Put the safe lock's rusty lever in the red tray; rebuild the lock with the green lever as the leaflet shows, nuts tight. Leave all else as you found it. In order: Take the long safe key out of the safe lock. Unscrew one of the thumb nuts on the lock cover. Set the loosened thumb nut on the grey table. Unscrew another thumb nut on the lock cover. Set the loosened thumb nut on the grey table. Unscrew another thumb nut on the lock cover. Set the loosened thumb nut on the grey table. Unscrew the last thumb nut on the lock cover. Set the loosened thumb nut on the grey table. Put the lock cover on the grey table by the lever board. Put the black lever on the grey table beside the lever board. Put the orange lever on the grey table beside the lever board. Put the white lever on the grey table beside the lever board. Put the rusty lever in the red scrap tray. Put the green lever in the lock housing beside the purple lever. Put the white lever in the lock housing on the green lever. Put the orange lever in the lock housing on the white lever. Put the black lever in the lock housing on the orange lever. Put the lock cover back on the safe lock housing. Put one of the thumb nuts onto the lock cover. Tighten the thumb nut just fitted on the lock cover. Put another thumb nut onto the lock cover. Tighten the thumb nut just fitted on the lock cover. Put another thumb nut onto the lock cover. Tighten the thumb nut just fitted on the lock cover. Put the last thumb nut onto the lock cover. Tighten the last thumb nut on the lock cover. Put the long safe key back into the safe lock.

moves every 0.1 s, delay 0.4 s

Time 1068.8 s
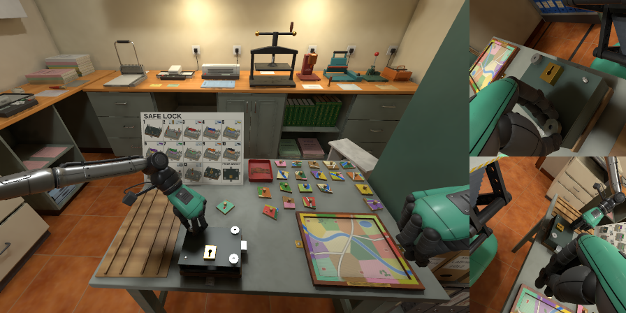C537 R573579289500600500400500508000t515560618i522544623m505540619r490542559l479541554e617578226 L468630336501600501420500560016t515469624i524439626m506438625r490457556l478458551e404551293 E506534

Rt501496502i499500500m501504502 L501500500500537501500
Rr500500501l500499501 L501499500500537501500
Rt501496502i500499500m501504502 L501500500500537502500e526494511
L501500500500537502500e524492510
Rt501495502m500505503 L501499500500537501500e520494507
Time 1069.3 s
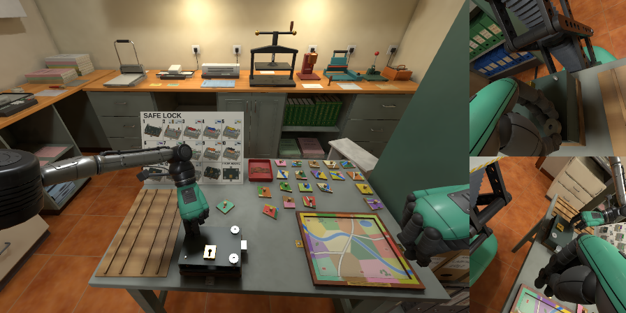C537 R573579289500600500400500508000t515560618i522545623m505540620r490542558l479542552e618577226 L468630336501600501474499596016t515469624i524438626m506438625r490457556l478458551e418551301 E506534

Rt500493503i500501500m501506503r500500501l500500501 L501500500500533501500e515496504
Ri499500500 L501500500500526501500e511496503
Rt501498501i499498499m500504502 L501500500500517501500t499495499i499504499m500503499
Rt501499501m500503502 L501500500500508501500t501500500i500499500m500501500
Lt500501500m500499500
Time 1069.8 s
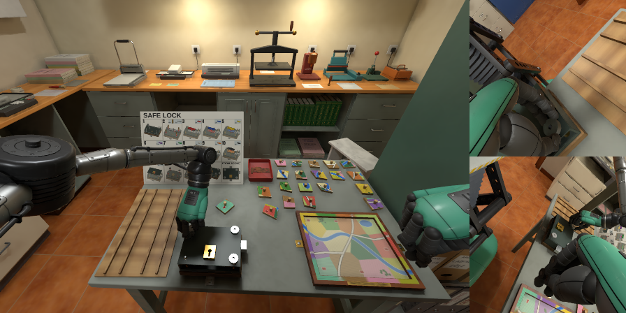C537 R573579289500600500400500508000t516559618i523545624m505541620r490542559l479540554e617577226 L468630336501600500537499593016t514469624i524438626m506437625r490457556l478458551e428548304 E506534

Rt501500500i499497499r500500499l500500499 Lt500502500i500499500m500498500
Rt501498501i499498499 Lt500502500i500498500m500498500
Rt501497501i499499499m501504502 Lt500503500i500498500m500497500
Lt500507500i499491499m500493500r500501504l500502502
Rt501499500i499498499m500503502 Lt501505500i499492499l501502503
